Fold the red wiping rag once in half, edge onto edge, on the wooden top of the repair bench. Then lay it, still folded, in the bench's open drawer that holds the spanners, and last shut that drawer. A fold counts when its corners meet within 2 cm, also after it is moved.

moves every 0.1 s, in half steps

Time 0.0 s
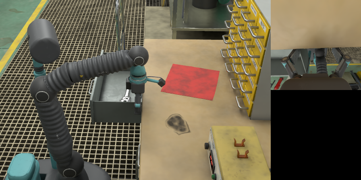C535 R502725546500600500497500400096e412699537

hold
R500496500
R500482500e500482500
R500466500e500464500
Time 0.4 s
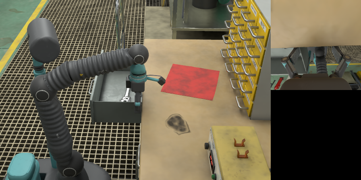C535 R502724546500600500497500400096e412698537

R500452500e500456500
R500448500e504458500
R500452500e503458499
R500458500e500458500
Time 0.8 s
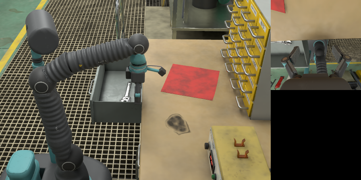C535 R503712546500600500497500400096e412689537

R500460500e500458500
R500460500e500458500
R500468500e496458500
R500484500e496470500
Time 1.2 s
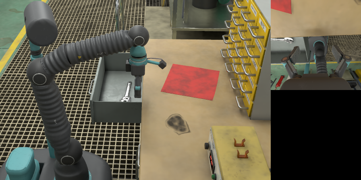C535 R503705546500600500497500400096e412680537

hold
hold
R500498500
hold
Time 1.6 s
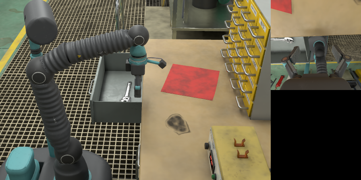C535 R503705546500600500497500400096e412678537

hold
R512496511500502496500
R529490526500506491500
R549482544498508486500
R566478559499512481500
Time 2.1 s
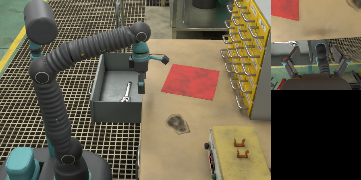C535 R507703549504600500494500400096e415678537

R577480569498514478500
R578484575499514477484
R577492576497514476500
R578500579497514476469
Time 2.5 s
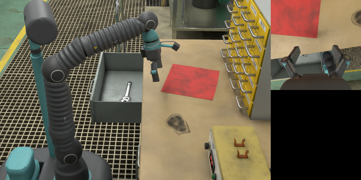C535 R525699567522598495483499401095e427677539

R578508579497512476500
R576514580497512476469
R569520570497510480500
R561526556498508483500
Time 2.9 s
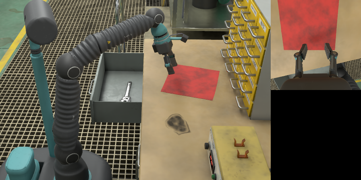C535 R541702583536593490474499403055e439678546

R547532531498506487500
R533538510
R519530499
hold
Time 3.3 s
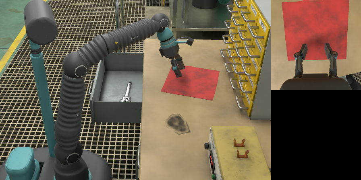C535 R548709587540591488471500404055e443679548

R499500497
hold
hold
R500502500
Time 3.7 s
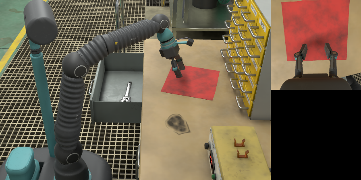C535 R548709587541591488472500404055e443679548

R503506499
R503508499
R501510498
R501510498
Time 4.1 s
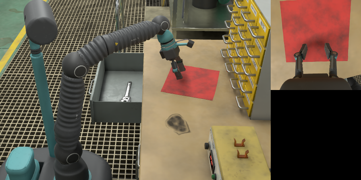C535 R549711587540591488472500404055e443679548

R501508498
R503508499
R503510499
R501512498
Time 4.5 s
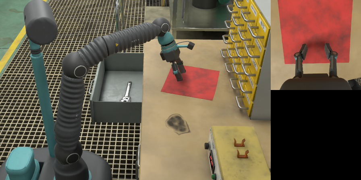C535 R549713587540591488471500404055e443679548

R500510500
R500510500
R500512500
R500510500
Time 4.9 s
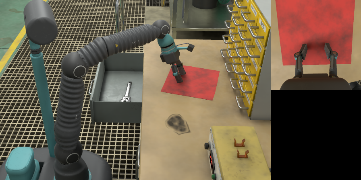C535 R549715587541591488471500404055e442679548

R500500500
hold
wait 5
R500504500
R500508500
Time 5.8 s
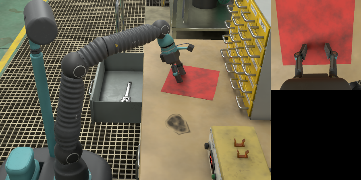C535 R549715587541591488472500404055e442679548

R500508500
hold
hold
R487508486500496500500
R472508472501492498500
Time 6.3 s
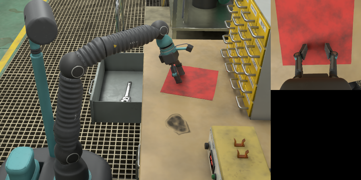C535 R547715585542590489473501404056e441678547

R460508456499490497500
R456508450497488496500
R452508446497486496500
R450508445499486497500
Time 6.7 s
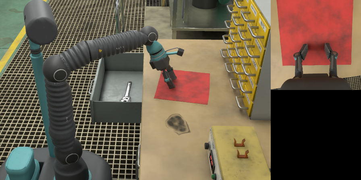C535 R538715575546589493483501402056e427677539

R450508445498486499500
R450508445496486498500
R451508447497488496500
R453508448497488496500
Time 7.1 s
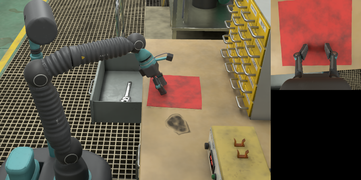C535 R527715564549587497492501400055e411678533

R461508457498490499500
R472508467497492501500
R484506483
R495502493
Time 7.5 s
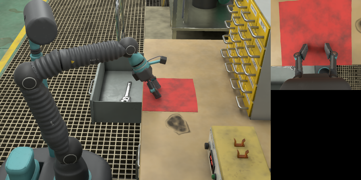C535 R522715558550586499497501400055e402680531

R502486496
R504468493499500502492
R511466474500500509500
R523478451500500518482
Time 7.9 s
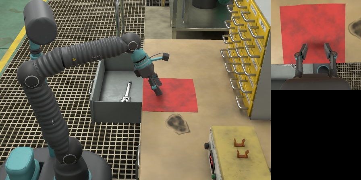C535 R524710555546589499497500400049e404680533

R537490429500500527500
R543496417501500532485
R544502415501502532500
R538504423500502530495
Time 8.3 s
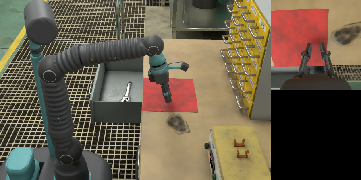C535 R533709537525597500497501400025e422677539

R526514446499500524500
R516522470500500518500
R506516489499500511500
hold
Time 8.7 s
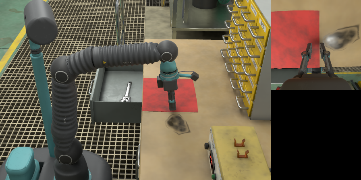C535 R536712532514599500497501400024e434677538

hold
hold
R500502500
R501506498
R501508498
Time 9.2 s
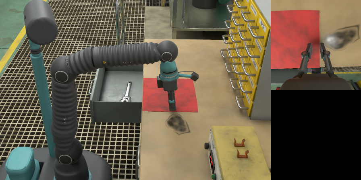C535 R536713532513599500497500400024e434677538

R501510498499502497500
R500510500
R500510500
R500510500
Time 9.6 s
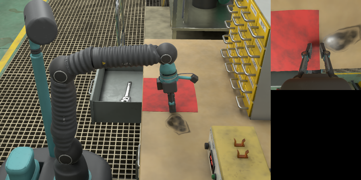C535 R536715531515599499496500400024e433677538

R500510500
R500500500
hold
hold
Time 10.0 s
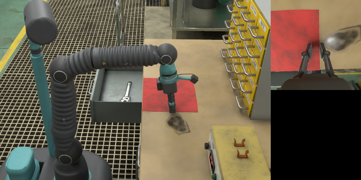C535 R536715531515599499496500400024e433677538

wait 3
R500504500
R500508500500500500492
R503508499
R503508499499500502490
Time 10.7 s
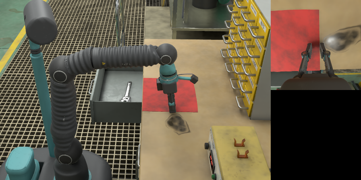C535 R536715531515599500496500400025e433677538

hold
R500508500500500500490
R501508498500500500492
R501508498497500501493
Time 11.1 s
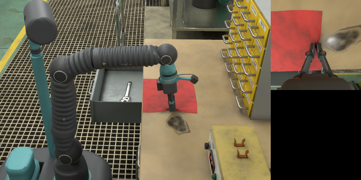C535 R536715532514599500496501400005e433677538

hold
R498506499
hold
hold
hold
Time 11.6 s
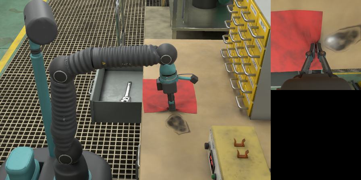C535 R536715531514599499496500400005e433677538

R501504503493498501500
R500502504484498501500
R500498509475500500495
R500492513468500501500
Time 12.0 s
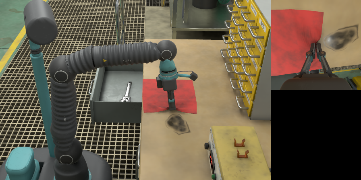C535 R536715532514598489497489401004e433677539

R499490515465500502500
R500488513463500501500
R500490513463500501500
R499494515463500501500
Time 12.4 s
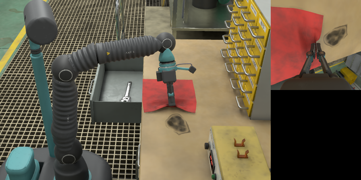C535 R535713536513591460497460408002e435678540

R501496516463500501500
R501496516463500501500
R501500516463500501500
R501502516462500500500
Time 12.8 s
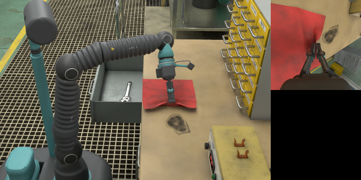C535 R535712540512577437498437423002e438678543

R500502518461500502500
R500502518462500503500
R501504521463500501500
R502504526463500501500
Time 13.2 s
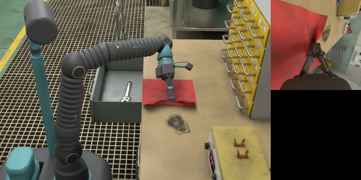C535 R535713544512556418499418443002e442679547

R501504541468500501500
R501504555475500500500
R502500566489500499500
R501496571505498498500
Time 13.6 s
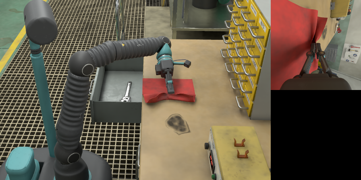C535 R536713557512545411499411455002e448681553

R501494571520494497500
R502494566530492495500
R500494556535492493500
R498494546536492492500
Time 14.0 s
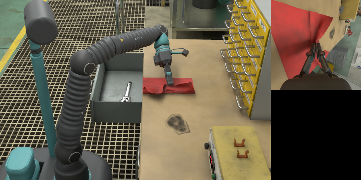C535 R536712570519562424498422437002e449681556

R498496538533492493500
R499500531529492492500
R500500522524494492500
R499498515518496496500
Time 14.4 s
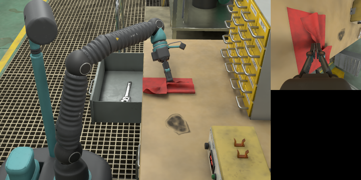C535 R536711576526574438498436423002e445680554

R501500507510498498500
hold
hold
hold
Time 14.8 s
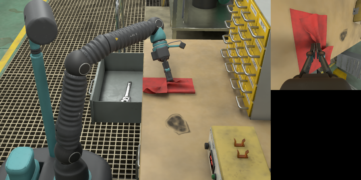C535 R536711577527576440498438421002e445680553

hold
R503502511505500498500
R508504524510498498500
R509506530513498498500
R510506528513500498500
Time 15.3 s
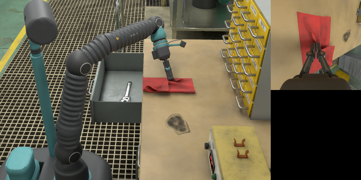C535 R537712580528578444498442419002e446680554

R508506527513500498500
R508506524512500499500
R504502513
R503502504503500499500
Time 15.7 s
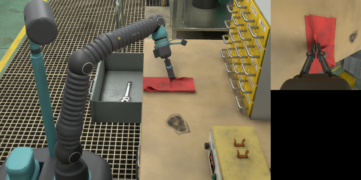C535 R539713586528582451497449414002e447681555

R500500500
hold
hold
R497500505502500501500
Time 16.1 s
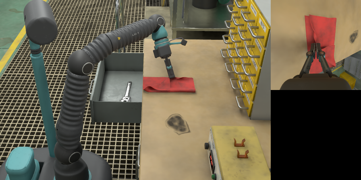C535 R539713586529582451497450414002e447681555

R494500512502500501510
R494500511500500500507
R499500506500500500513
R500500504
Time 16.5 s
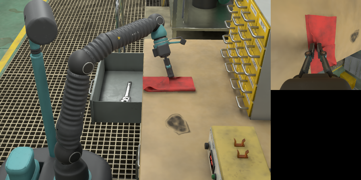C535 R538713588529583451497450413008e447681556

R500500504500500500511
R500498504
hold
R501498503
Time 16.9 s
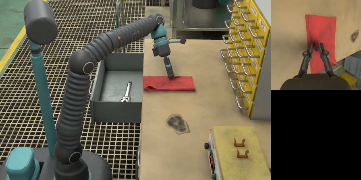C535 R538713589529582451497450413019e448681556

R502496501502500501500
R500490500507500499500
R500482496514500498500
R502472492523500499500
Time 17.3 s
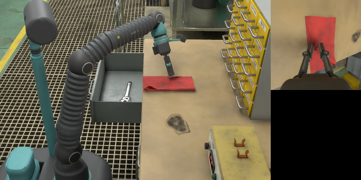C535 R538710588529586458497457410019e447681555

R506470489528500499511
R513474480530498498500
R524482472532498494525
R533490463533498493500
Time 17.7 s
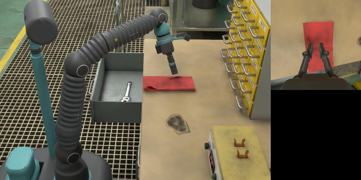C535 R542705584532592479497478402020e444679550

R537496459531498492536
R536502460529498492500
R528504467524500492500
R517516480516500495500
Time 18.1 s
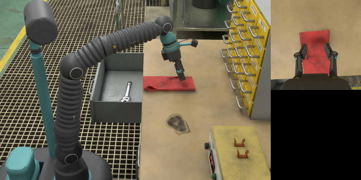C535 R549706576537593497497498400055e441678545

R509524491
R504518497
R501508498
R498500499501500498500
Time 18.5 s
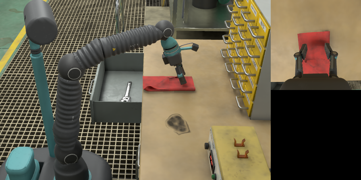C535 R550709575537593499497500400056e440678544

R500500500
hold
hold
R500504500
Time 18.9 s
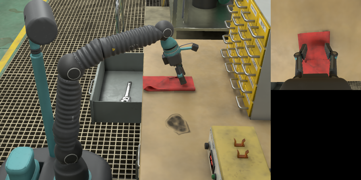C535 R550709575538593499497500400056e439678544

R501508503
R503510504
R503510504
R501510503
